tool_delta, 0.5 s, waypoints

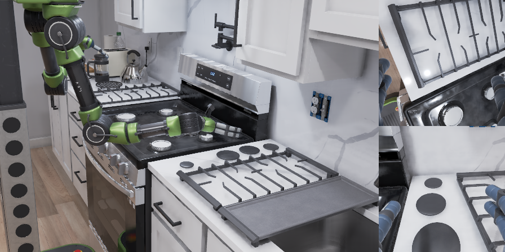R 185 595 1651, 89 28 36, 40 -10 -91, 111, tips 0 -64 146, 12 64 147, -12 64 147. L -526 475 2396, 30 89 34, 93 -35 9, 126, tips 0 75 145, 12 -74 147, -12 -74 147. Base. Camera 725, 1 34 94, 100 -3 0

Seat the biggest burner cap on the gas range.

R441494516500500500501t500500500i500500500m500500500 L482479556 B500500500
